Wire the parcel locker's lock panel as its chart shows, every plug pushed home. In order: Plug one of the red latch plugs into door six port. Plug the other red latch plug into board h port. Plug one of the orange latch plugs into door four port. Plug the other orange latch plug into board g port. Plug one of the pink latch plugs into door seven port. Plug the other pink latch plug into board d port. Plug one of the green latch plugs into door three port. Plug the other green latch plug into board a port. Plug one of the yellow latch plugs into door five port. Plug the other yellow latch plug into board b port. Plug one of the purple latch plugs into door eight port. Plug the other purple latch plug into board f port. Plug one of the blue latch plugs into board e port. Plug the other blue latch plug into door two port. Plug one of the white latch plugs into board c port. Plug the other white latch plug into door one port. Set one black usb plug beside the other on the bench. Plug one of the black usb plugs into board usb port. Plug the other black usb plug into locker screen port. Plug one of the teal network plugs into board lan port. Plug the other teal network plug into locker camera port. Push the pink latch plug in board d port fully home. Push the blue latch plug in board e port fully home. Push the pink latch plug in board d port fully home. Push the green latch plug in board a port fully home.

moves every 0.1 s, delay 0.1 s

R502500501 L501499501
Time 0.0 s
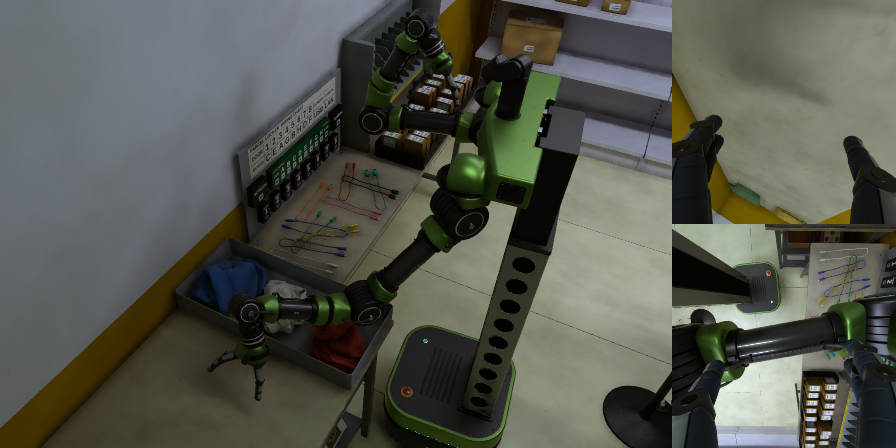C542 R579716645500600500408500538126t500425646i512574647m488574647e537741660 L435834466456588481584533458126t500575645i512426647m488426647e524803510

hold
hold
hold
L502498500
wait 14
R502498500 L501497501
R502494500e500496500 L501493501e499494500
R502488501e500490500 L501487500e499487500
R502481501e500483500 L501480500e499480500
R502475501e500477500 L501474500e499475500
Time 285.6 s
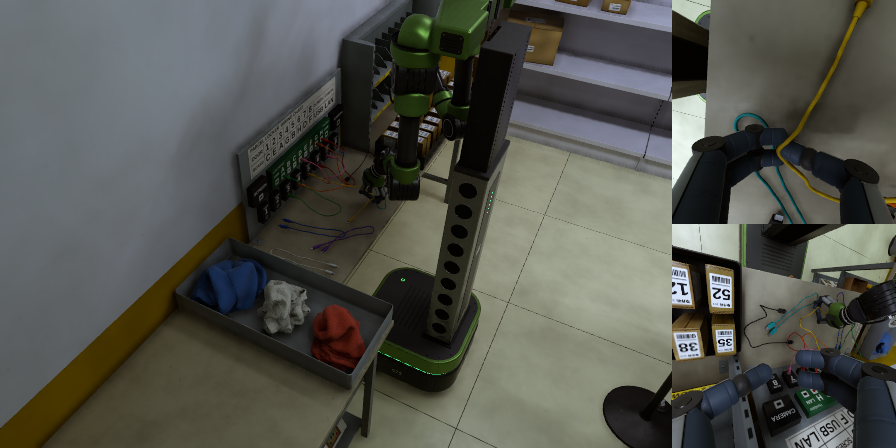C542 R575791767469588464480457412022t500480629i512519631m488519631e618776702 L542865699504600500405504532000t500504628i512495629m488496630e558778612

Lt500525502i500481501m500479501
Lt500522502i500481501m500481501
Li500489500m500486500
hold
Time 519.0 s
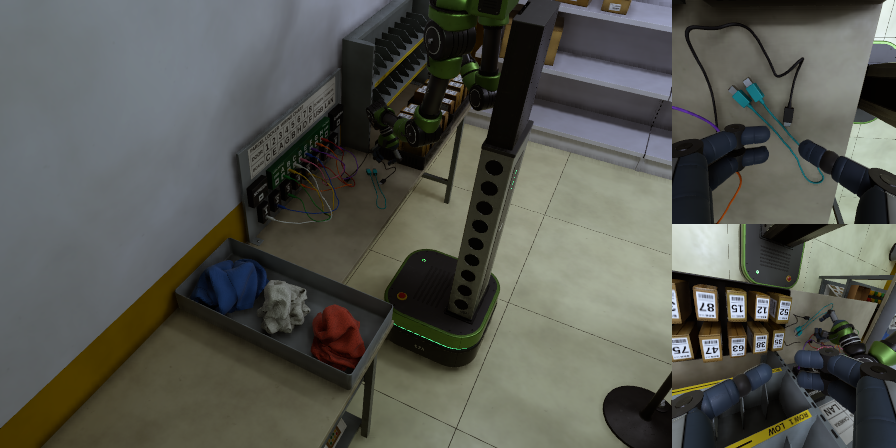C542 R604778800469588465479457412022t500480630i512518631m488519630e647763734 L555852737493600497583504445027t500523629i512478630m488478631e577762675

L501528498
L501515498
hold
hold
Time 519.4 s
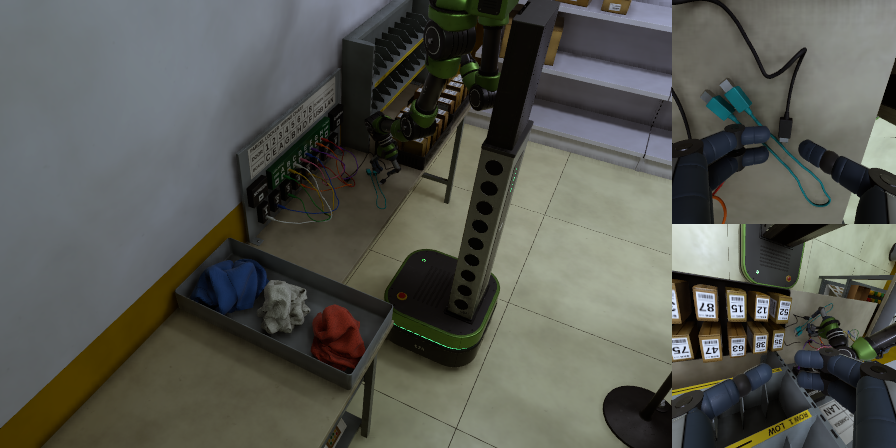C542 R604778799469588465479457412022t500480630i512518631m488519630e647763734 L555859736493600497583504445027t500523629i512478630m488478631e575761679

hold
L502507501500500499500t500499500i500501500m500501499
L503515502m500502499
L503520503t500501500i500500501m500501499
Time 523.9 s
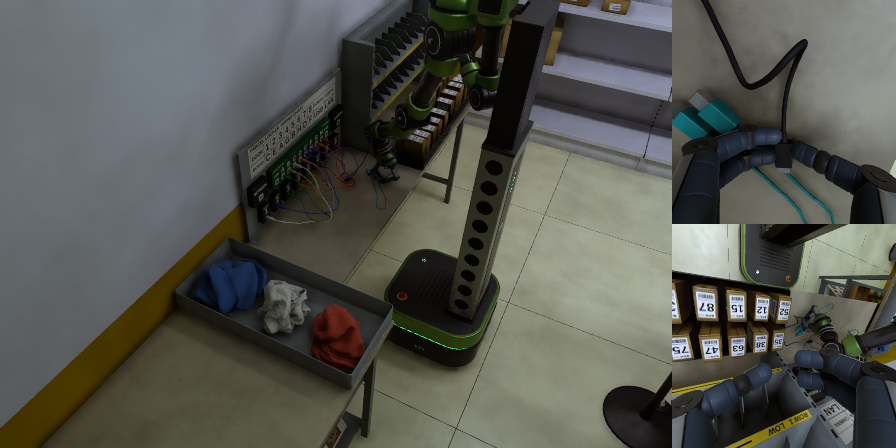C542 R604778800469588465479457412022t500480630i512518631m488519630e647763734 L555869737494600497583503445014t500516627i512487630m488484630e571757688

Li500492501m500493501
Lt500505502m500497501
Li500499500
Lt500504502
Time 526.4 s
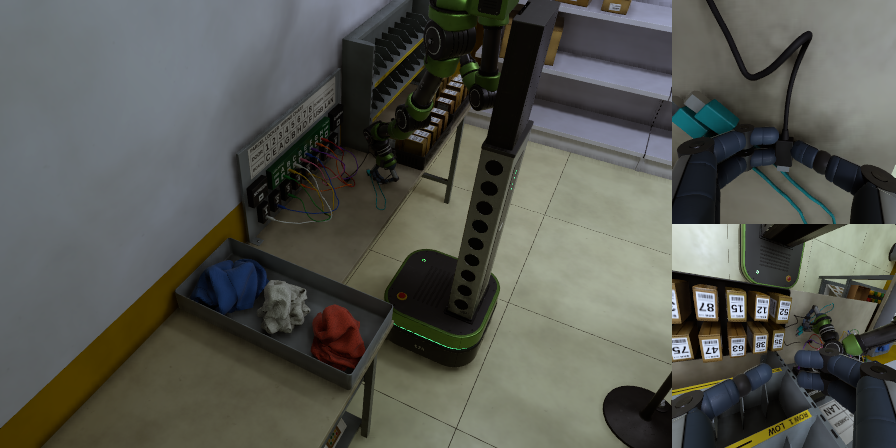C542 R604778800469588465479457412022t500480630i512518631m488519630e647763734 L555869735494600497583503445011t500515626i512486630m488487630e572758686

Lt500495498i500506497m500506497
L501495499
hold
hold
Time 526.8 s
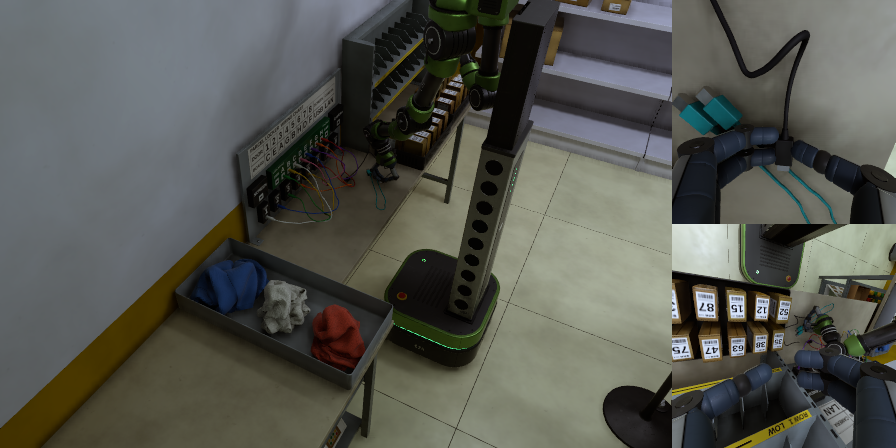C542 R604778799469588465479457412022t500480630i512518631m488519630e647763734 L555867735494600497583503445011t500515627i512486630m488487630e572759684

hold
L502491502t500493497i500507497m500507497
L504482506501500500500t500492496i500508496m500508496
L506473509506502501500t500491496
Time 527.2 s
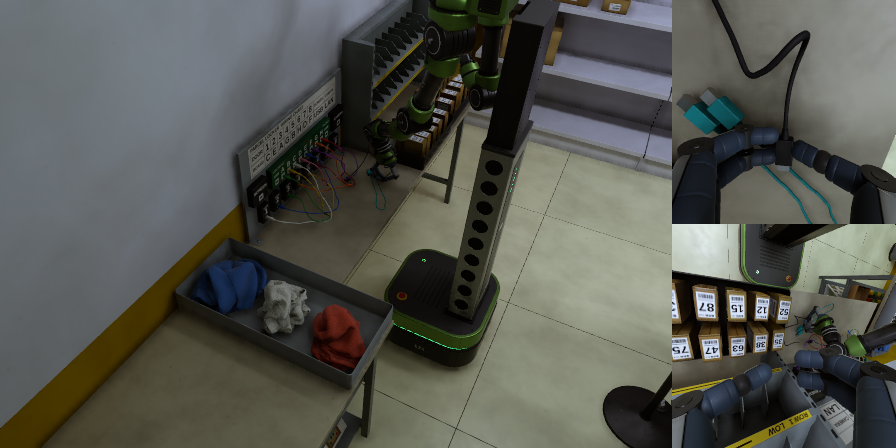C542 R604778800469588465479457412022t500480630i512518631m488519630e647763734 L555865736494600497583503445011t500515627i512486630m488487630e573760683

L508467510514503502500m500509496
L509461510525507503500t500491495i500509496m500509495
L509455508534511503500t500489494i500510495m500511494
L508450507539515503500t500488493i500511494
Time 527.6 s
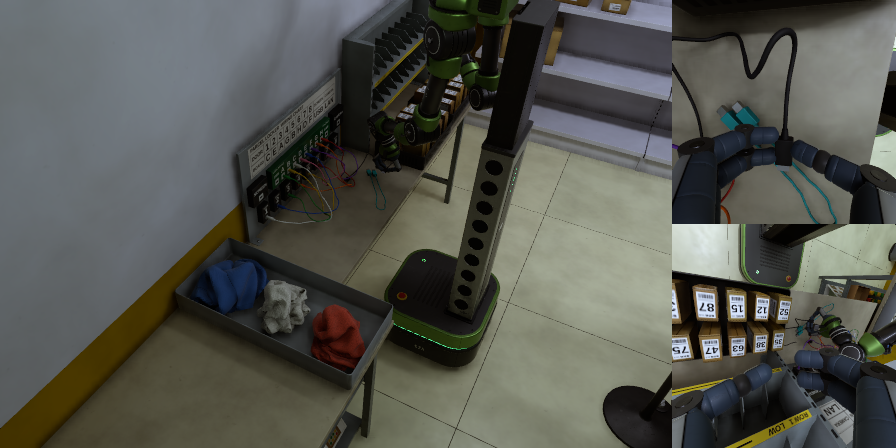C542 R604778800469588465479457412022t500480630i512518631m488519630e647763734 L558853741492598520579518442011t500514627i512486630m488487631e581764666

L507447505540518504500t500487492i500512493m500512493
L506446505540520506500
L505447504540521508500t500488493
L504448504539522510500
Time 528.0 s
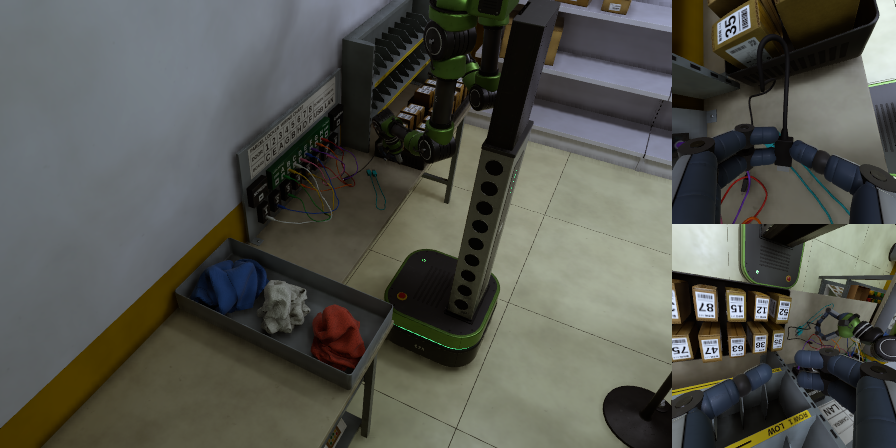C542 R604778799469588465479457412022t500480630i512518631m488519630e647763734 L560834744498576565563552442010t500514626i512486630m488487631e591765646

L504449503537523513500
L503450502535523516500
L503451501534523519500
L502452501532523522500
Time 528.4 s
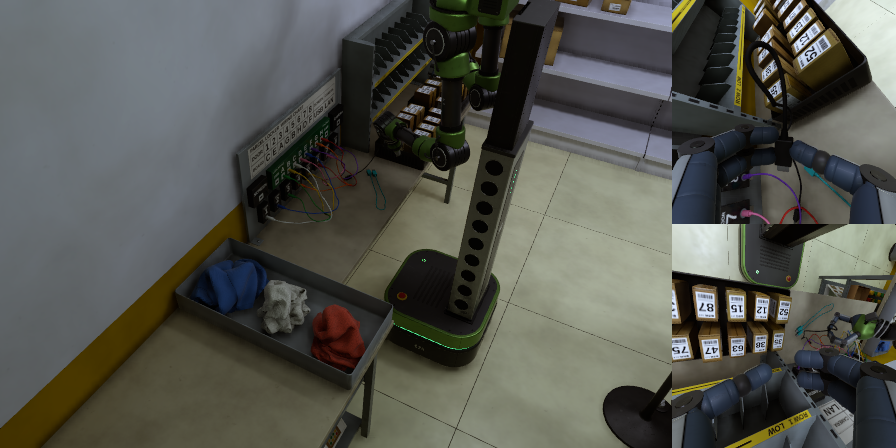C542 R604778799469588465479457412022t500480630i512518631m488519630e647763734 L561819745506549587541578453010t500514626i512486630m488487631e600762636

L501453500530522525500t500490495i500511494m500511494
L500454499528521528500t500489494i500512493m500512493
L500456498527519530500t500492497i500510495m500510495
L499456496525518532500t500493497i500509495m500509495
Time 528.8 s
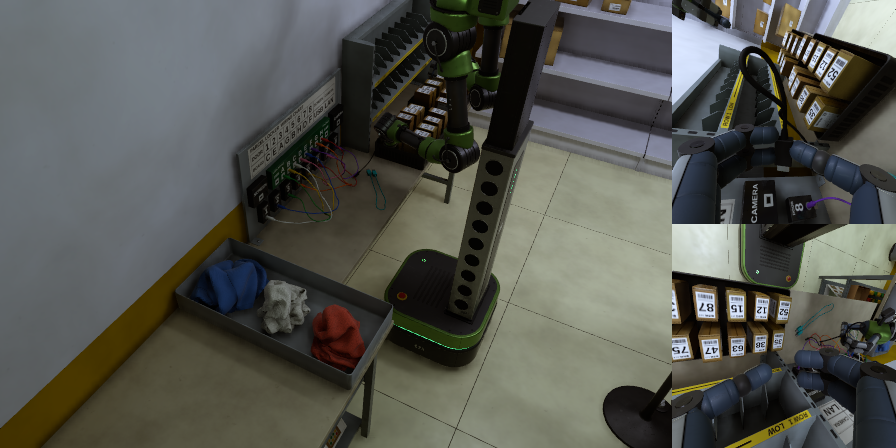C542 R604778799469588465479457412022t500480630i512518631m488519630e647763734 L561801745520519596500598480011t500514627i512486630m488487631e606760632

L499457494523516534500
L498456493521515537500
L497456491520513538500
L496456491518511539500
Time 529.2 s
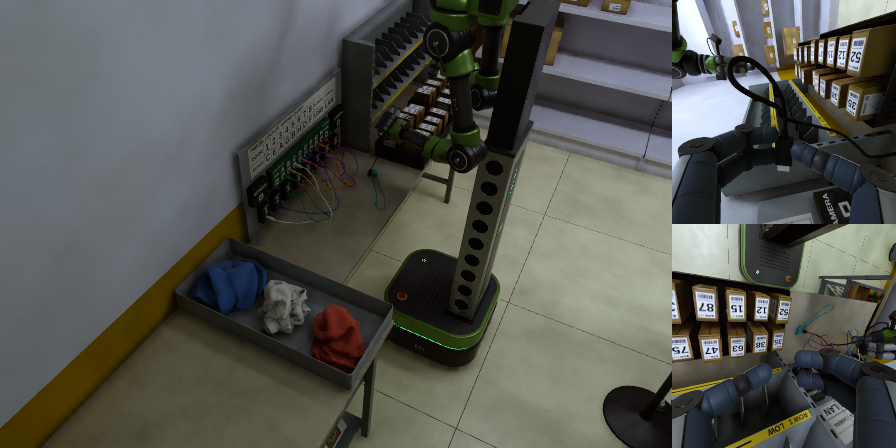C542 R604778799469588465479457412022t500480630i512518631m488519630e647763734 L561788744530508595464593504011t500514627i512486630m488487631e611759630

L496456491516510540500t500491496
L496454492514509541500t500492496
L497453492513507542500
L496451492512506543500
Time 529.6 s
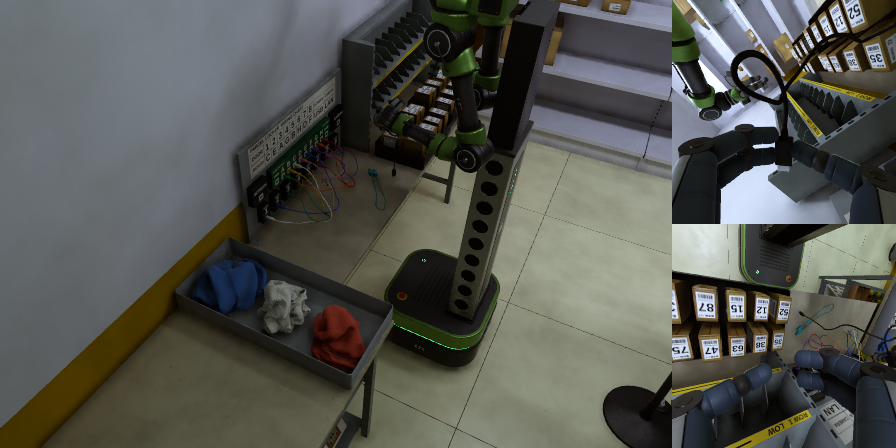C542 R604778799469588465479457412022t500480630i512518631m488519630e647763734 L559771741538509592424560525011t500514627i512486630m488487631e616757628

L497450492511504542500t500491496
L497454493509503536500t500490494i500511494m500511494
L498461494507501529500t500488493i500512493m500512493
L498470495506500522500t500489494i500511494m500511494
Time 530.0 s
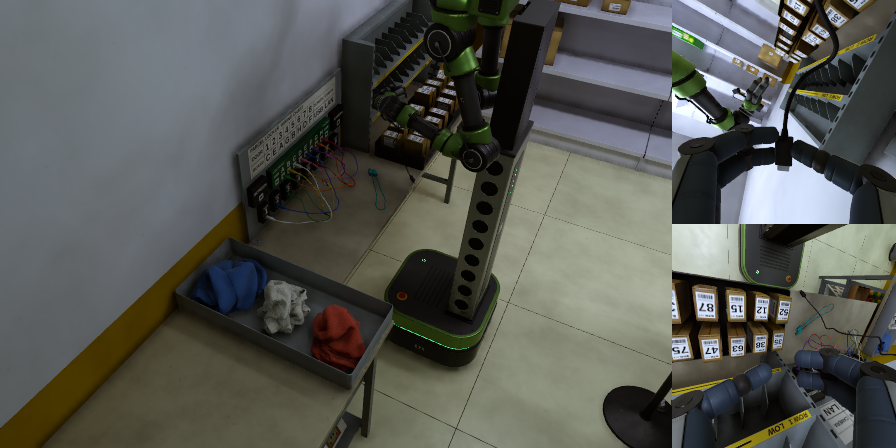C542 R604778799469588465479457412022t500480630i512518631m488519630e647763734 L558757738536515592408523532010t500514627i512486630m488487631e619755626

L499477497504500516500t500493497i500509495m500509495
L499486498503500510500
hold
Lt500492496
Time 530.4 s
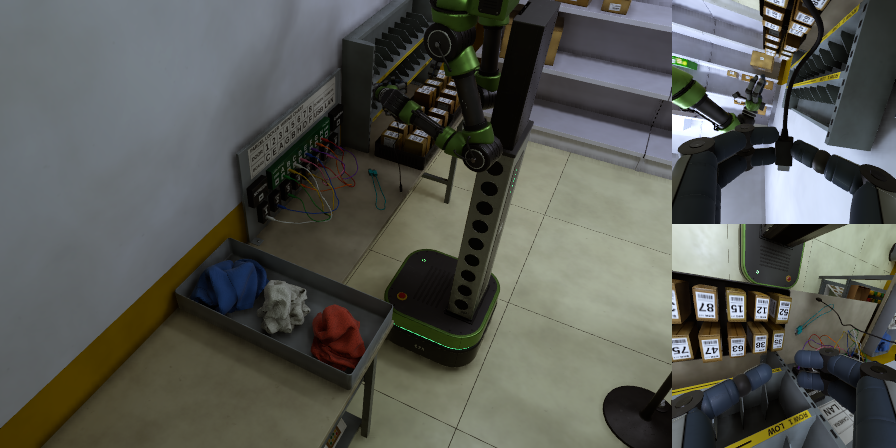C542 R604778799469588465479457412022t500480630i512518631m488519630e647763734 L558752738534516593406512532011t500515627i512486630m488487631e621754625

hold
hold
hold
hold
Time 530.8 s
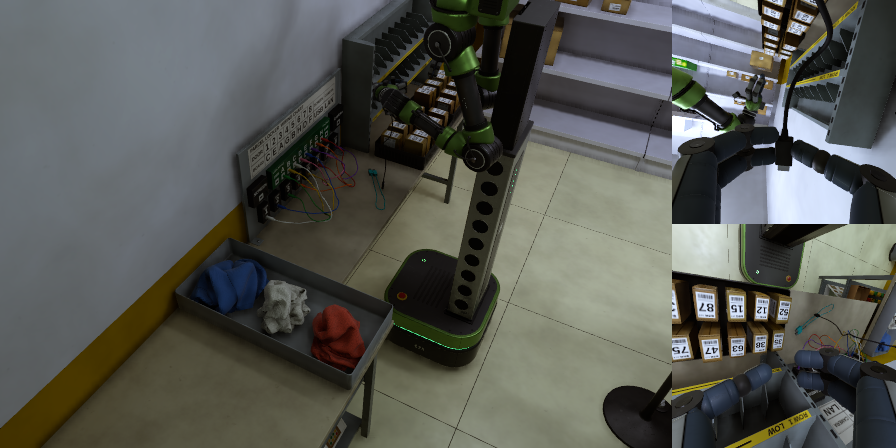C542 R604778799469588465479457412022t500480630i512518631m488519630e647763734 L558752738534516593406512532011t500515627i512486630m488487631e621754625

hold
hold
hold
hold
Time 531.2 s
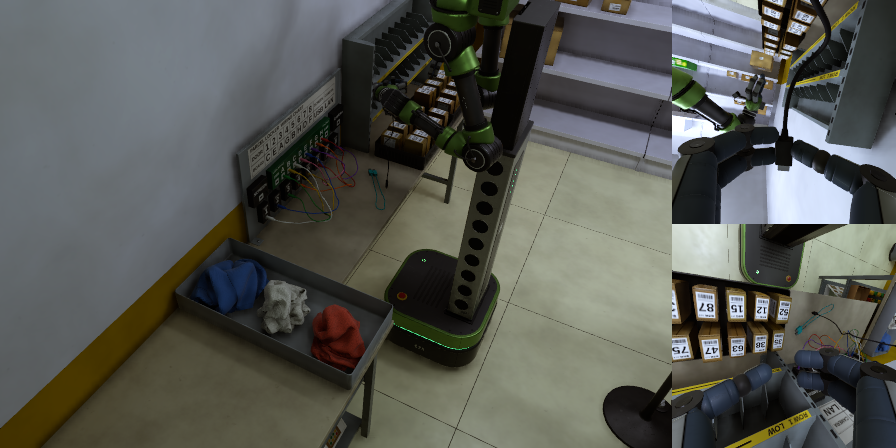C542 R604778799469588465479457412022t500480630i512518631m488519630e647763734 L558752738534516593406512532011t500515627i512486630m488487631e621754625

hold
hold
hold
hold
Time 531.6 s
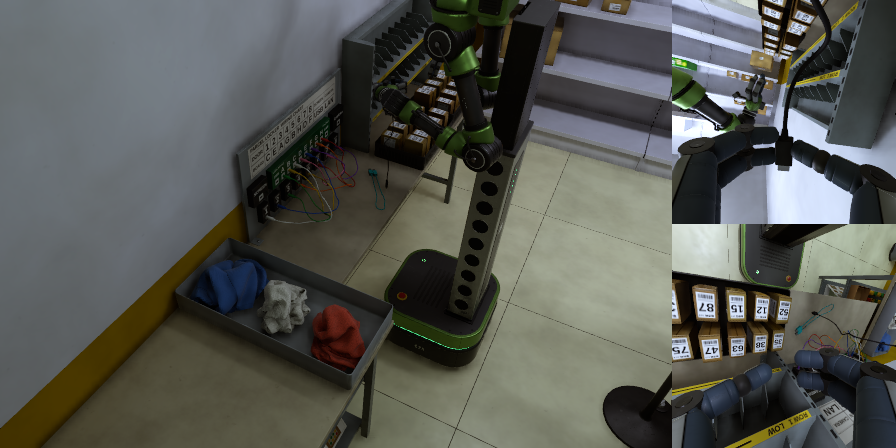C542 R604778799469588465479457412022t500480630i512518631m488519630e647763734 L558752738534516593406512532011t500515627i512486630m488487631e621754625

hold
hold
hold
hold
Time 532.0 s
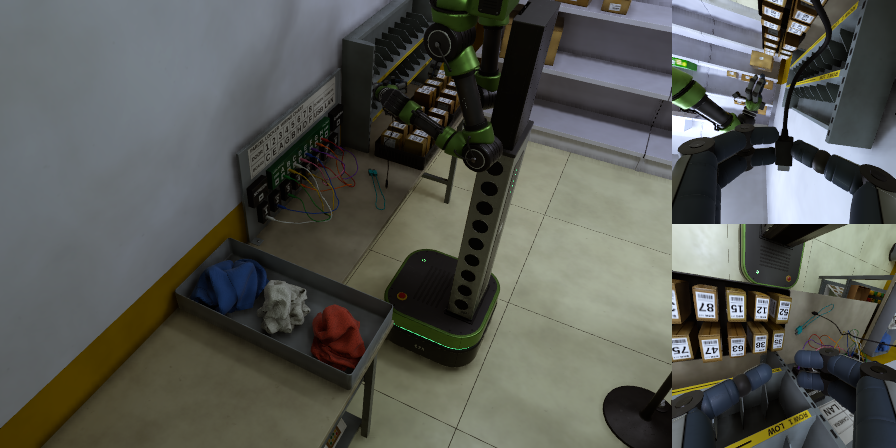C542 R604778799469588465479457412022t500480630i512518631m488519630e647763734 L558752738534516593406512532011t500515627i512486630m488487631e621754625

L498495500499505502500
L495490500498511504500
L490483494497519508500
L486480485496524511500
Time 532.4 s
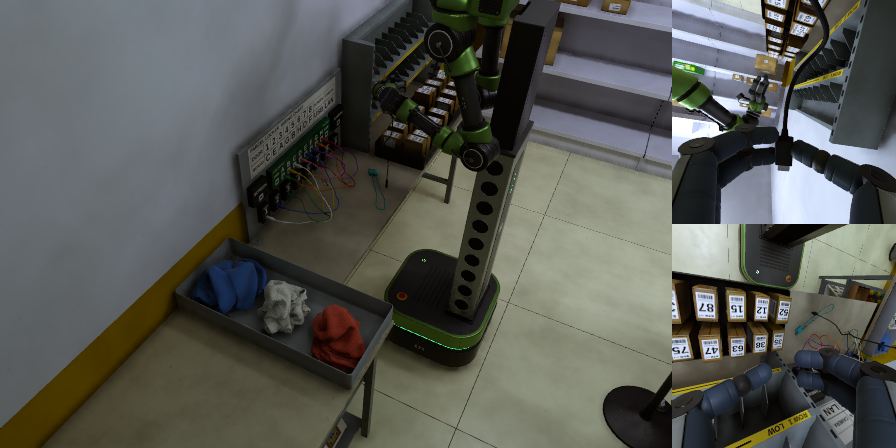C542 R605778799468588465479457412022t500480630i512518631m488519630e647763734 L556749737545520587411508544011t500515627i512486630m488487631e617757632

L480482470494523510500t500491496
L475487457492518507500t500490494i500511494m500510494
L472493449490507498500t500488493i500512493m500511493
L471496445488498490500m500512493
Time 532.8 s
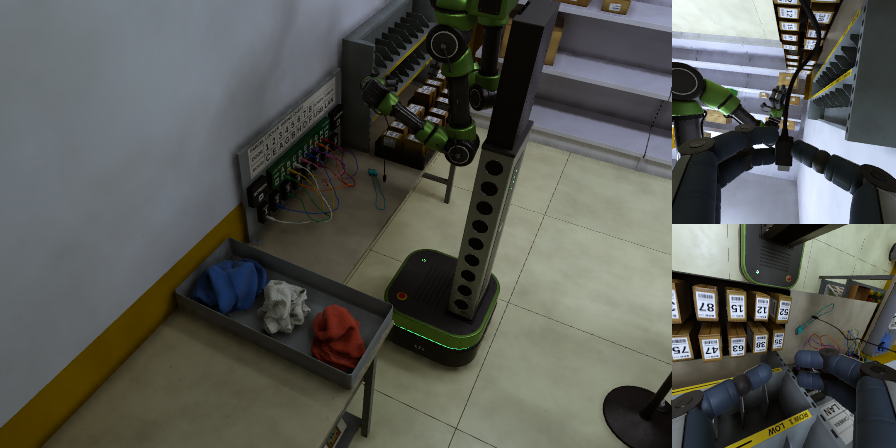C542 R604778800469588465479457412022t500480630i512518631m488519630e647763734 L549745726557529577419506558011t500514627i512486630m488487630e607763647

L471497445488491487500
L471497445488487487500
L471498446489486492500
L471500447489487497500
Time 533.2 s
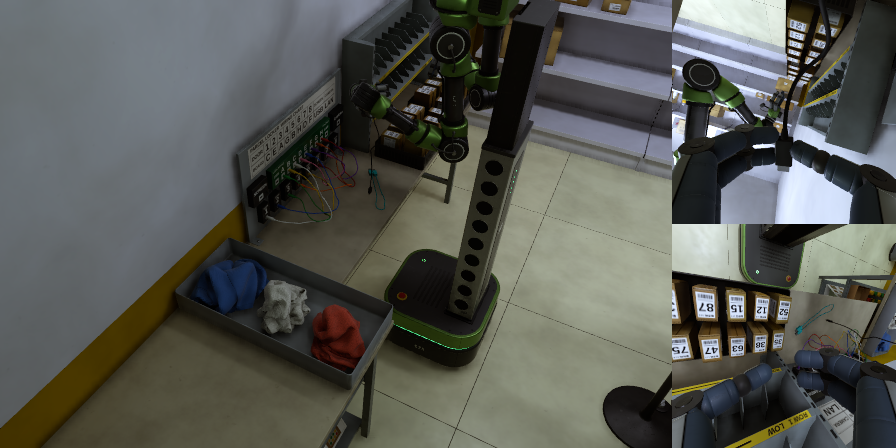C542 R604778799469588465479457412022t500480630i512518631m488519630e647763734 L539745708552532580414524546010t500514627i512486630m488487630e601764654

L470500447490488501500
L470500446491488503500
L471501446493487503500
L471503446495486502500
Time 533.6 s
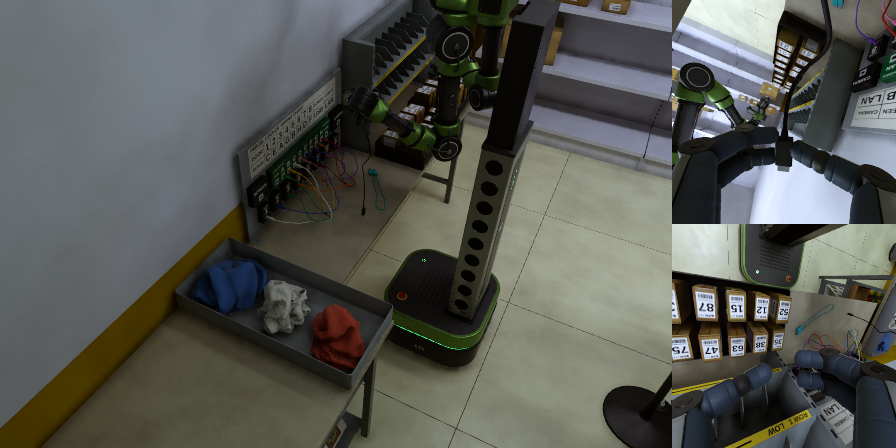C542 R604778799469588465479457412022t500480630i512518631m488519630e647763734 L529745691539541582408526531010t500514627i512486630m488487630e594765656

L473504446497486500500
L473505445498484500500
L474507445497482500500
L474510446495479500500
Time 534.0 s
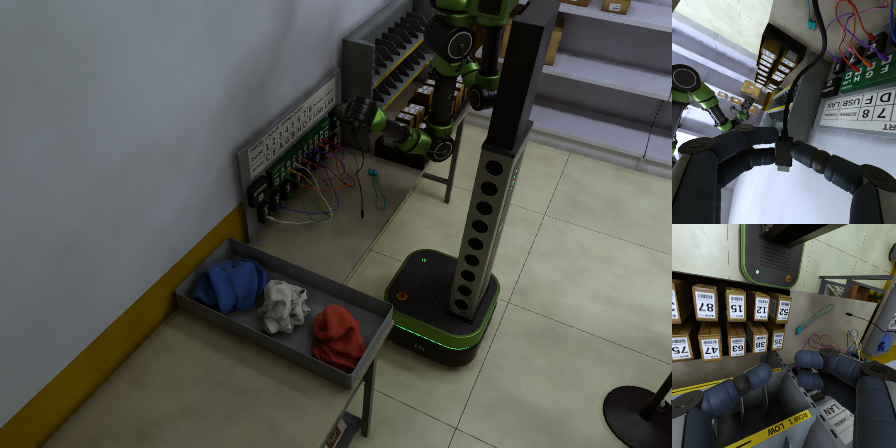C542 R604778799469588465479457412022t500480630i512518631m488519630e647763734 L518747671522544587404526511010t500514627i512486630m488487630e587765654

L474513447492477500500
L473515449489476500500
L470519453488478499500
L467522457487481499500
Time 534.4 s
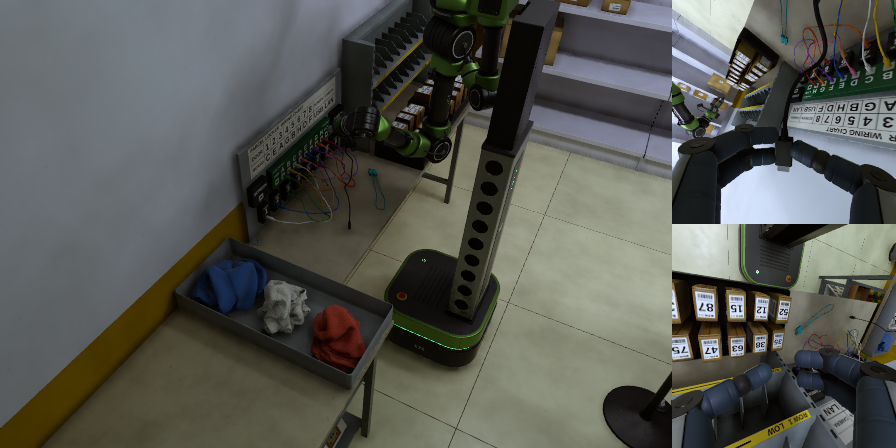C542 R604778799469588465479457412022t500480630i512518631m488519630e647763734 L508753655500553585405526484010t500514627i512486630m488487630e585765652

L464526461488485498500
L463530464489487498500
L461533468491488497500
L461536471491488497500
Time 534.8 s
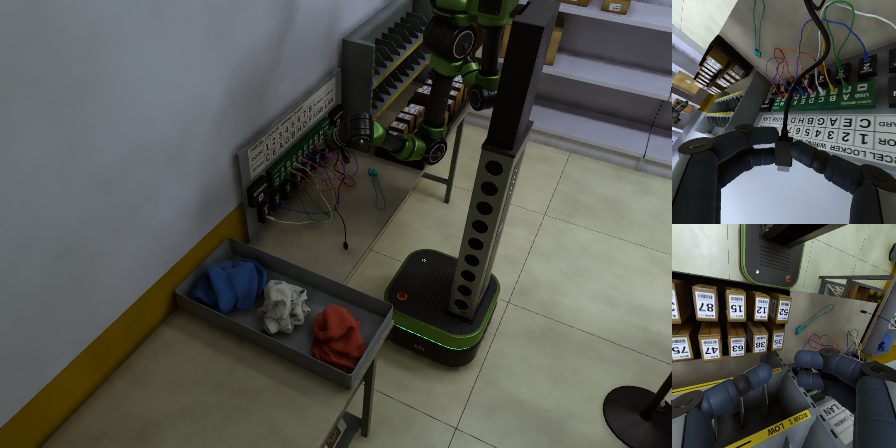C542 R604778799469588465479457412022t500480630i512518631m488519630e647763734 L497761644491562578409526469010t500514627i512486630m488487630e580765649

L460538477492489497500
L461541482492489497500
L461543487492490497500i500513492
L462546491491491496500
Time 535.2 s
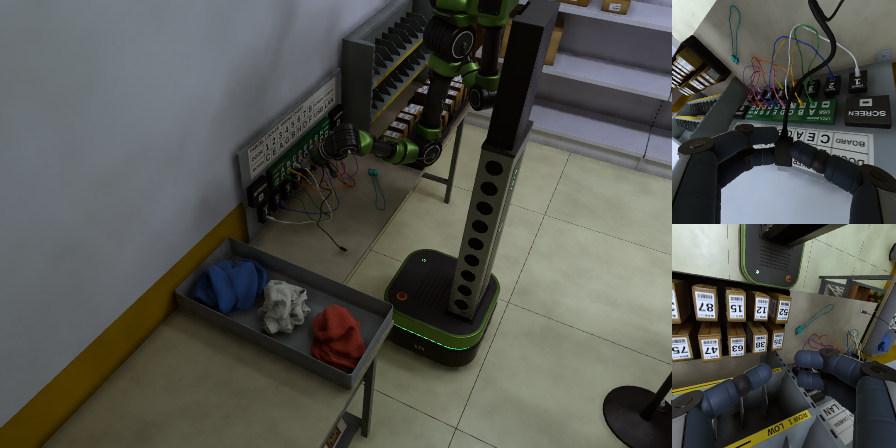C542 R604778799469588465479457412022t500480630i512518631m488519630e647763734 L484774637486568572414527457010t500514627i512486630m488487630e575764647

L463547495490493495500
L464548497488493494500
L463548500487493493500
L462547502485492492500
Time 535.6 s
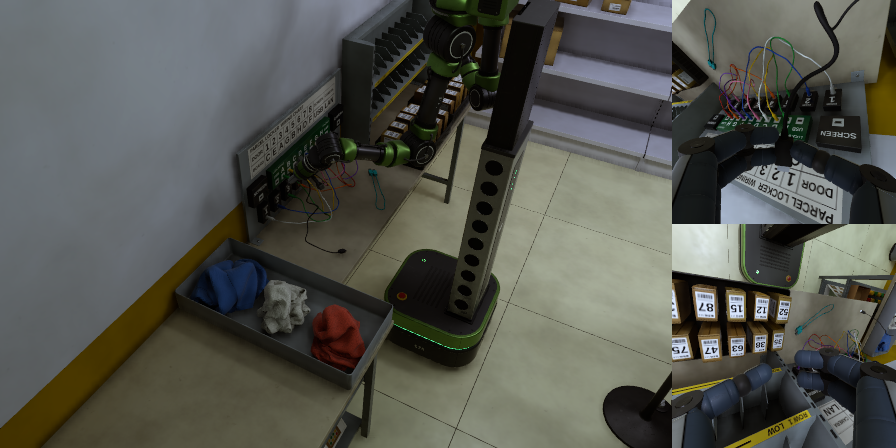C542 R604778799469588465479457412022t500480630i512518631m488519630e647763734 L472790635486577562419527448010t500514627i512487630m488487630e570763646

L463547505484492490500
L464548509483492487500
L465549512481491483500
L466549515479490481500
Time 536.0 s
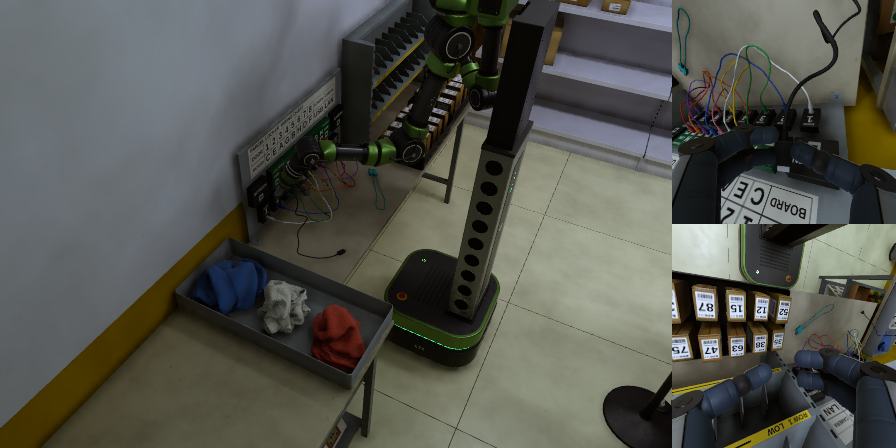C542 R604778799469588465479457412022t500480630i512518631m488519630e647763734 L460806637493588547429528436010t500514627i512487630m488487630e559760646

L466544517476488482500
L467538519473488485500
L471527519473490490500
L477517517476492495500
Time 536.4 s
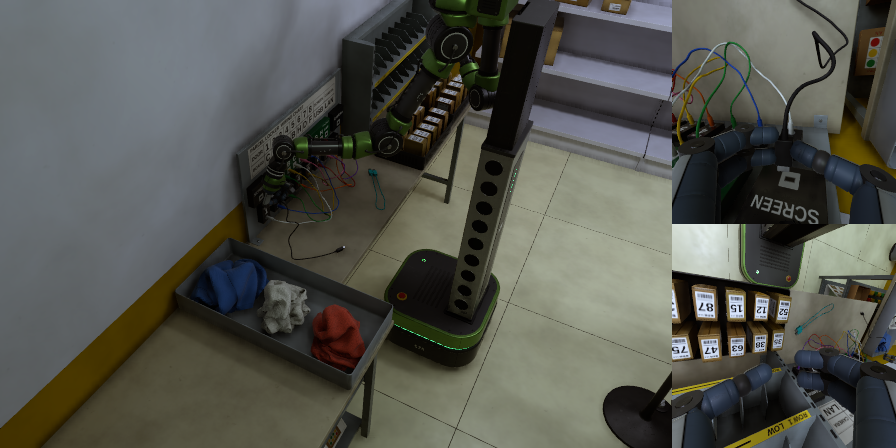C542 R604778799469588465479457412022t500480630i512518631m488519630e647763734 L449820642507598521443521421010t500514627i512487630m488487630e541753651

L486508512484496499500
hold
Lt500490495i500512492m500511494
Lt500493498i500510494m500508496
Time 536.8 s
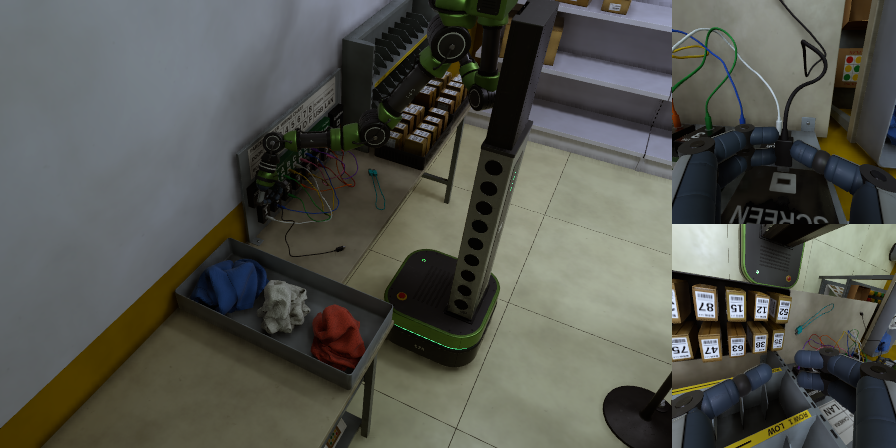C542 R604778799469588465479457412022t500480630i512518631m488519630e647763734 L445822645508599508446510416010t500514627i512487630m488487630e536750654

hold
Lt500493497
Lt500492496
hold
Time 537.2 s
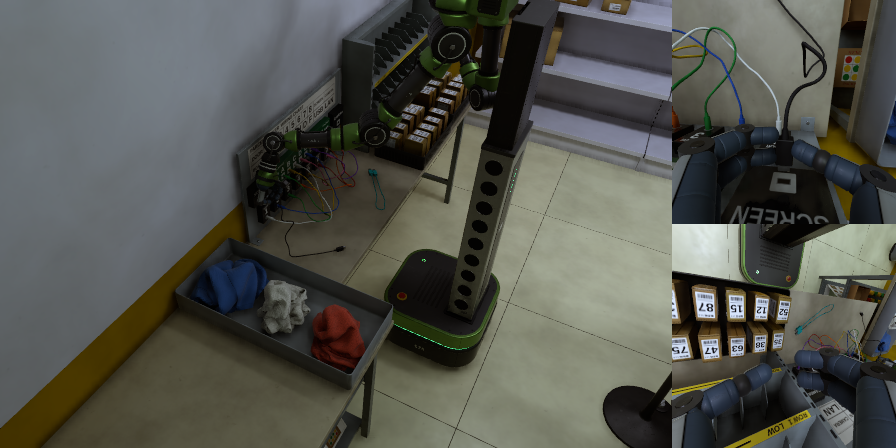C542 R604778799469588465479457412022t500480630i512518631m488519630e647763734 L445823645507599507446510416011t500515628i512487630m488487630e536750654

hold
hold
L499498502498499501500
L496498503496499502500
L494498504
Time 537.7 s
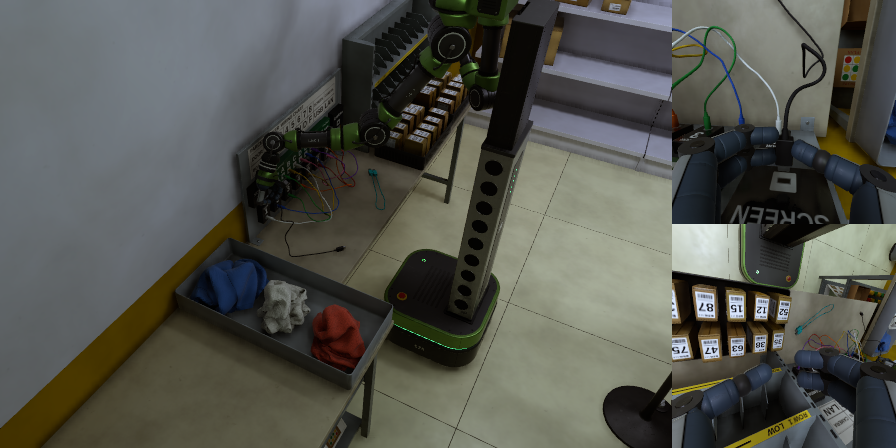C542 R604778799469588465479457412022t500480630i512518631m488519630e647763734 L444822645507600506446508416011t500515628i512487630m488487630e535750655

L495499504
L495498504
L496498503
L496498503
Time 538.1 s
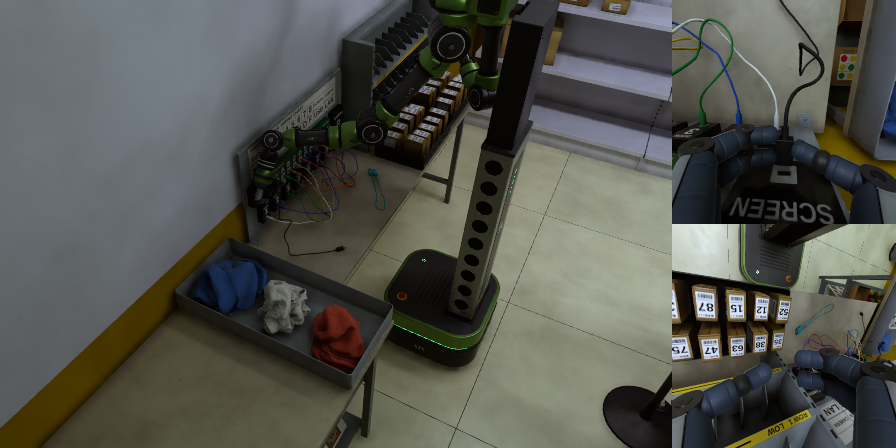C542 R604778799469588465479457412022t500480630i512518631m488519630e647763734 L442822646506600504447506416011t500515628i512487630m488487630e533748656

L496499503
L495499503
L495499503501500501500
L494499504501500502500t500490494m500509495
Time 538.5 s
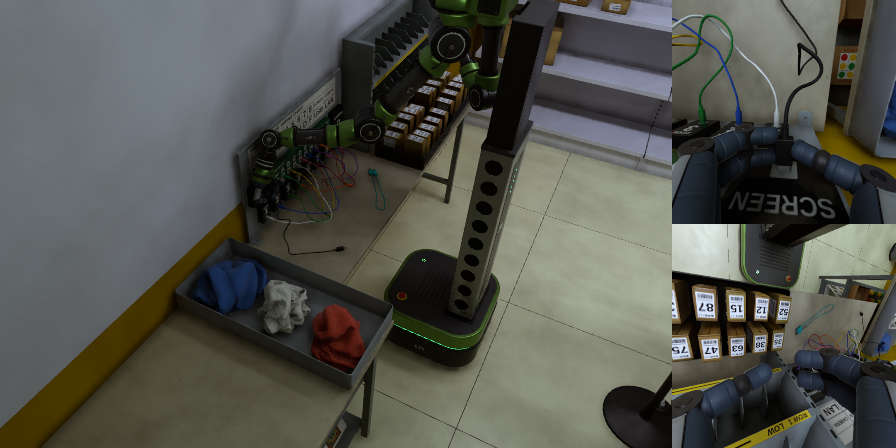C542 R604778799469588465479457412022t500480630i512518631m488519630e647763734 L441822647506600504447507416011t500515628i512487630m488487630e532747656

L493499504502500503500t500488493i500512493m500510495
L491498505502500503500t500487492i500513492m500511494
L490498506501500503500
L489497506i500512494m500512494
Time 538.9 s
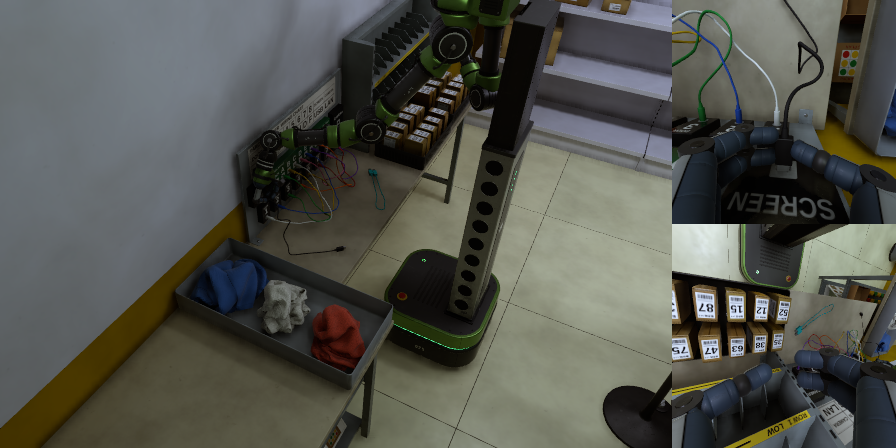C542 R605778799468588465479457412022t500480630i512518631m488519630e647763734 L441823647504600506447507416011t500514627i512486630m488487630e532747656

L489497506500500502500
hold
L493498504
L502499500499500498500
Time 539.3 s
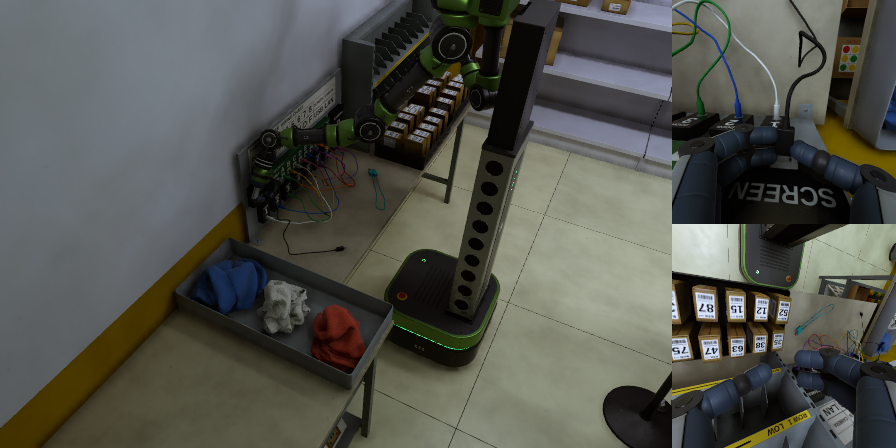C542 R604778799469588465479457412022t500480630i512518631m488519630e647763734 L438823648502600506447506416010t500514627i512487630m488487631e531747656

L506498498498500497500
hold
L503498499
Lt500491495i500508495m500510494
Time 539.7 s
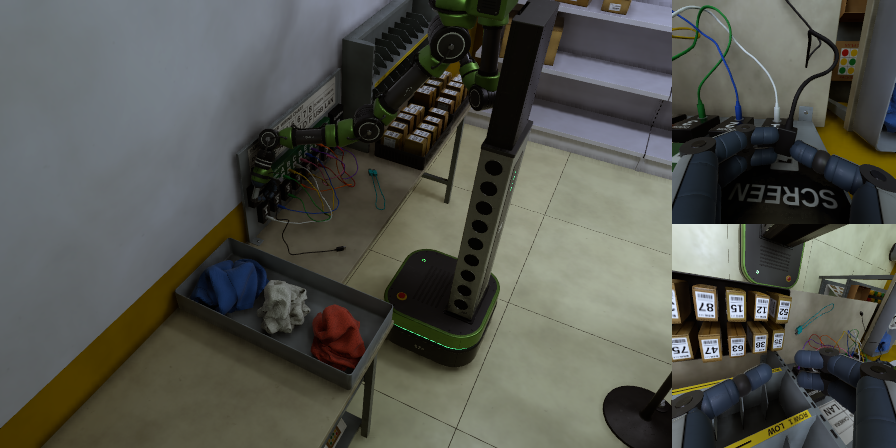C542 R604778799469588465479457412022t500480630i512518631m488519630e647763734 L439822648505600504447506416010t500514627i512487630m488487631e531747656

L501498500500500499500t500492496i500507496m500509494
hold
hold
L501499500
